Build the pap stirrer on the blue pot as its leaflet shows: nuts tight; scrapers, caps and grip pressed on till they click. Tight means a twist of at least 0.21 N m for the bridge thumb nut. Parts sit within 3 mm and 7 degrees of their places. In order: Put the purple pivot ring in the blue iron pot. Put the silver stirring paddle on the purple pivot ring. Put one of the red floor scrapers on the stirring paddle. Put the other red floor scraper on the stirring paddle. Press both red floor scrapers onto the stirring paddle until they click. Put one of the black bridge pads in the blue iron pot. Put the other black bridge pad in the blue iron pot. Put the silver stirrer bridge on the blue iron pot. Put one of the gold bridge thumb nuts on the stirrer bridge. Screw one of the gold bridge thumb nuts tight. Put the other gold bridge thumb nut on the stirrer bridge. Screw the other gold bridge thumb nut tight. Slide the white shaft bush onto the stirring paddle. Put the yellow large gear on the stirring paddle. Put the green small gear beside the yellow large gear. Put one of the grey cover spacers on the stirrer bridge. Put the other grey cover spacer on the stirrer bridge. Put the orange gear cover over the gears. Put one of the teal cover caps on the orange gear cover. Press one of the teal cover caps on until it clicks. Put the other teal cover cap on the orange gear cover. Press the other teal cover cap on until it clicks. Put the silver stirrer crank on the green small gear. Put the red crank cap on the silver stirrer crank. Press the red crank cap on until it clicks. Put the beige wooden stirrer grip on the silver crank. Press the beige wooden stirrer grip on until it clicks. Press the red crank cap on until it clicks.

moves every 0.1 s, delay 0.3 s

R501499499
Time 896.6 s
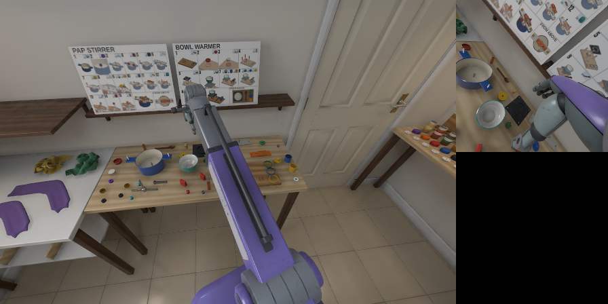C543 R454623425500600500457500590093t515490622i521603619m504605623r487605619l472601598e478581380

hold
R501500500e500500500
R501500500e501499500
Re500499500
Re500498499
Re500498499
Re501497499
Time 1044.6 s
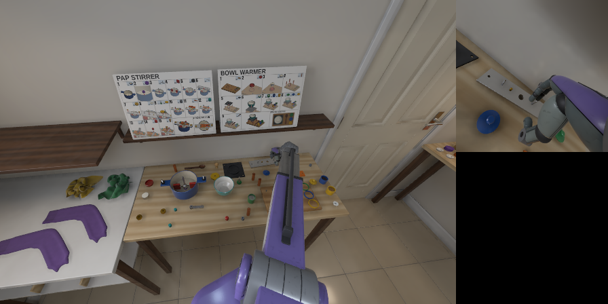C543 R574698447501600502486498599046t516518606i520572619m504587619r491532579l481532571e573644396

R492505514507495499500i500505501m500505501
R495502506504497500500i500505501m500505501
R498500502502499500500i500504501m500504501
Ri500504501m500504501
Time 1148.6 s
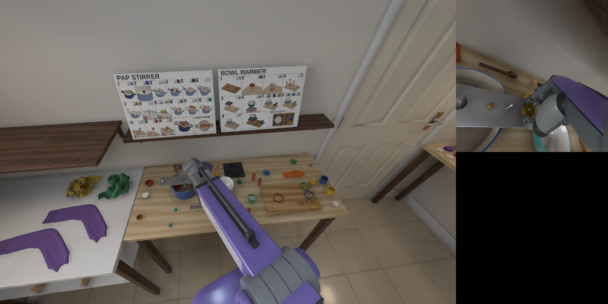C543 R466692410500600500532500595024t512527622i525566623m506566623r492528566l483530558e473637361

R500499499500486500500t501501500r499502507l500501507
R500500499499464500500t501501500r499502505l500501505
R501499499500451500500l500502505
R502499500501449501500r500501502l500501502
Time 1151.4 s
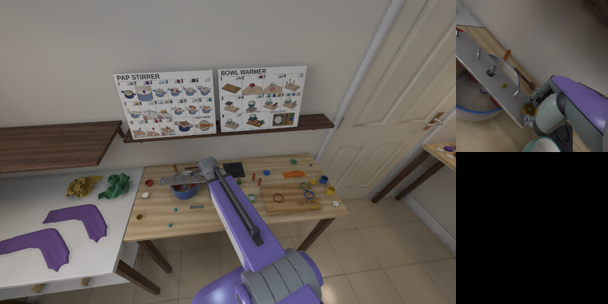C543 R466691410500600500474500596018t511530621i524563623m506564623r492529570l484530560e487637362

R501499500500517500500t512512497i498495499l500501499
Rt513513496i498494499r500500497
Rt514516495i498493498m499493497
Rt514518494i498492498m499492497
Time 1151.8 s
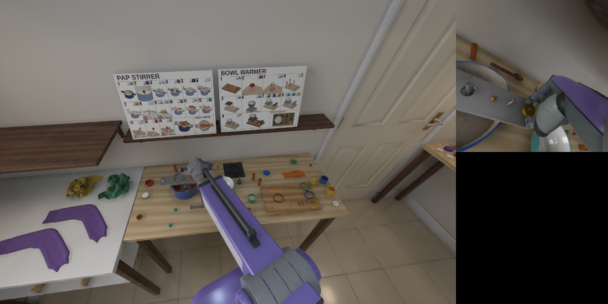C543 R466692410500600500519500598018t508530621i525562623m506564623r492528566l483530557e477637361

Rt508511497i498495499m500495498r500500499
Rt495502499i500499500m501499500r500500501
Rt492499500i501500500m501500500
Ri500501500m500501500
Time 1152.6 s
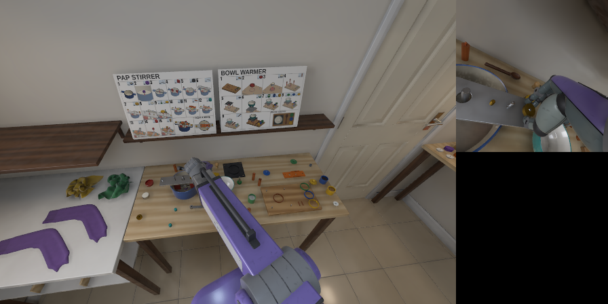C543 R466691410500600500524500597022t510527622i525563623m507566623r492528565l483531557e475637361

Rt504498501i500507500m500503501l500500508
Rt505501501i499502500r499502509l500500510
R501500499500493500500m500499500l500500506
R501500499500474500500t502501500r499501504
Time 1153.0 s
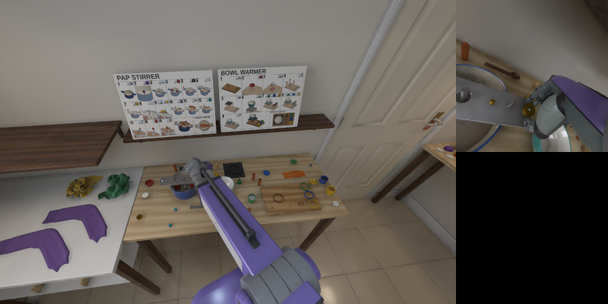C543 R466692410500600500524500597030t509524621i525568624m506570622r492528566l483531557e475637361

R501500499499457500500r500501503l500501502
R502499500500452501500t501500500r500501503l500501502
R502498501501458501500l500501502
R501498501501475501500l500501504
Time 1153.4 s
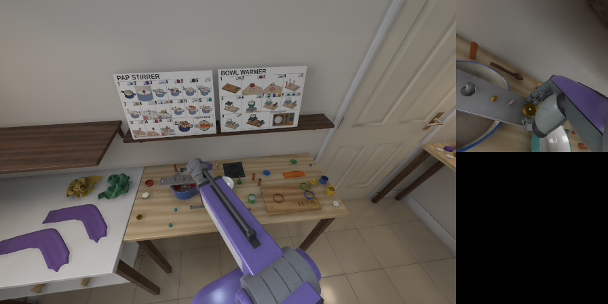C543 R466692410501600500508500600031t514525622i524571624m506570623r491530574l482531566e479637360

Rl500500503
R501499500
R501499500500500501500
hold
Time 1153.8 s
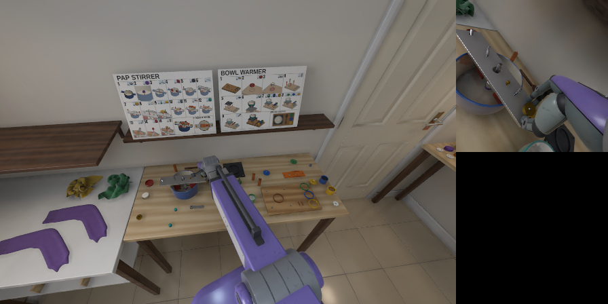C543 R466692410501600500454500589030t515525622i524571624m506570623r492531577l482532568e490637364

hold
Rt500503500i500493499m500498500
Rt500505500i500491499m500495500
Rt500505500
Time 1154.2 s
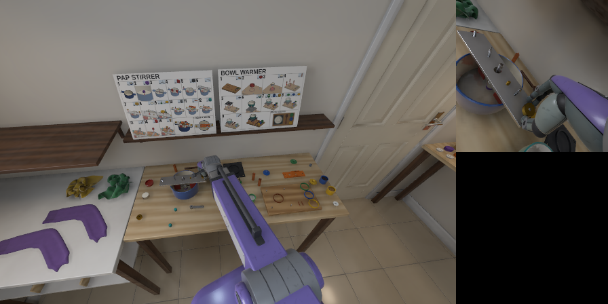C543 R466692410500600500453500588030t515525622i524571624m506570623r491531578l482532570e491637364

Rt500505500i500499500m500495500
Rt500503499i500499500m500499500
Rt502516494i499492498m500493497r500500497l501500499
R501500500500504500500t503525489i498486496m499488494r500499496l501499496
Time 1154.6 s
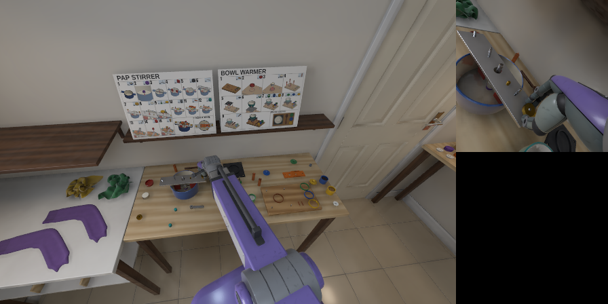C543 R466692410500600500453500588022t515528623i524565623m506566623r491531578l482532570e491637364

R501500500500516500500t503524490m499488495r500499496l502499496
R501499500500528500500t503525490m499488495r500499496l502499496
R501499500500533500500t504525490i497487497r500499496l502500496
R501499500500534500500t507525490m500488495r500499496l501499496
R501499500500534499500t510528488i496484495m500486494r500499496l501499496
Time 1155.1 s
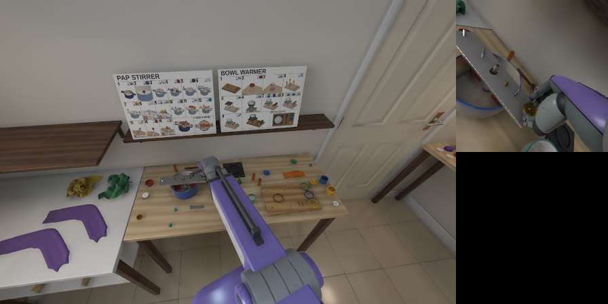C543 R466692410500600500467500594018t513530621i525563623m506564622r492530575l483531566e489637363

R501499500500530499500r500499496l500499496
R501499499500518500500t513527488r500499496
Rt515524490i498487496m499488495r500499496
Rt516523491i498488497m499489496r500500496l501501499
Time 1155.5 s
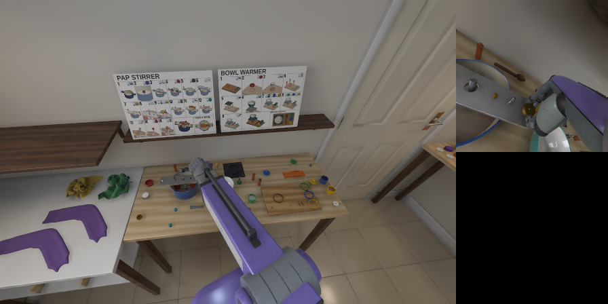C543 R466692410500600500514500599017t508531621i524562623m506564622r492529571l484530561e479637360

Rt517522492r500500496l501501499
Rt511515495i498492498m499493497r500500498
Rt502504499i499498499m500498499r500500501l500499501
Rt499500500i499500500m500500499
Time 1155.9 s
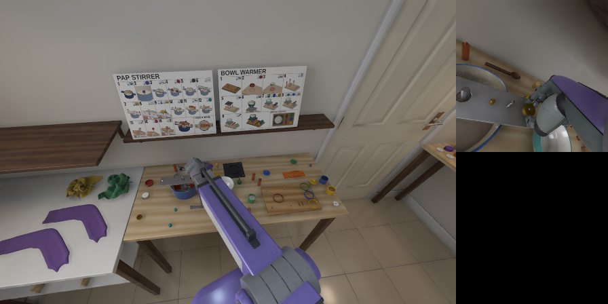C543 R466692410500600500524500597017t508531621i525562623m507564622r492528567l484530558e476637361

Rt499499500m501500500
Rt500499500i500500499m500501500
Rt501499500i500501500
R501499500t501496500i500503500m500503500
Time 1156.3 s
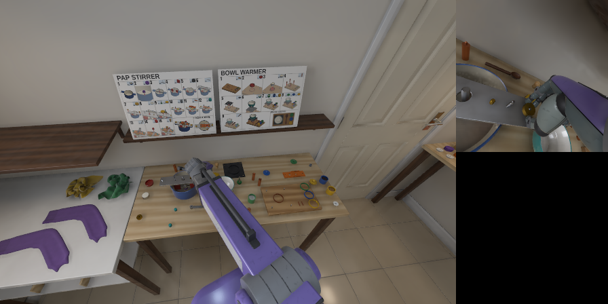C543 R466692410500600500524500597020t507530621i524564623m507566622r492528567l483530558e476637361

Rt504493500i500506500m500506500r500500503l500501504
Rt506495501i499505500m500505500r499502505l500500505
Rt506498501i499503500m500502500r499501506l499502509
Rm500499500r499502505
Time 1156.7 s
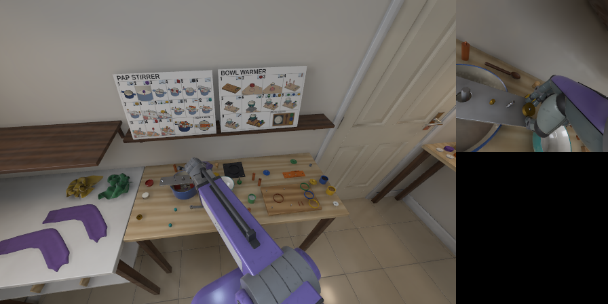C543 R466692410500600500524500597025t507527621i524566623m507568623r492528568l483529559e475637361

Rt502501500r500501503l500501504
Rr500501503l500501502
Rt501501500l500501502
Rl500501502
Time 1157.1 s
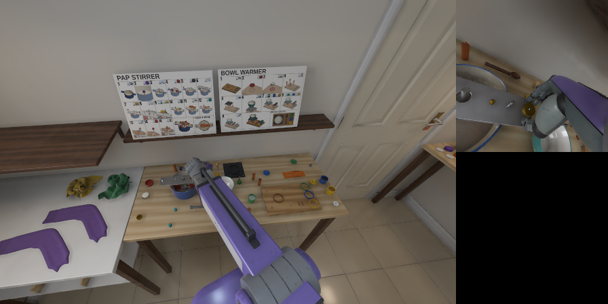C543 R466692410500600500524500597032t513524622i523570623m507571623r491530575l482531567e475637361

R500496499t501498500i500503500m500503500l500501502
R499485499500499500500t501497500l500501502
R493476495500497500500
R479476486500490500500
R465483477500484500500
R457490473500481500500
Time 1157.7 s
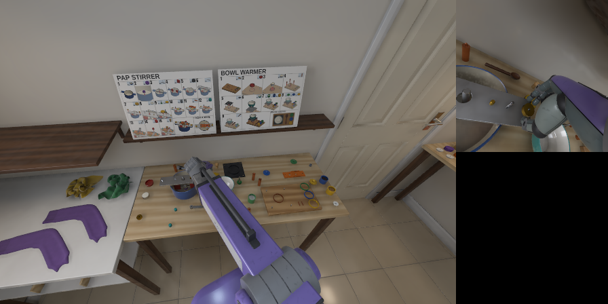C543 R465689409500600500524500597035t515523622i523573623m507573623r491531578l482532569e475635361

R455497472500481500500
R453504472500480501500
R453508471500479501500
R454510471500479501500
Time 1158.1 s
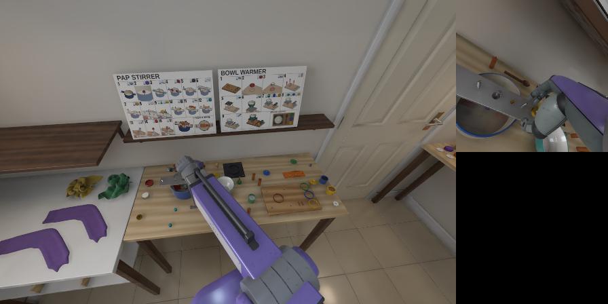C543 R453682401501600500505500600037t515522622i523573623m507574623r491531578l482533570e469629354

R455511471499480501500
R454512471499480501500
R454511472500480501500
R454511471500479501500
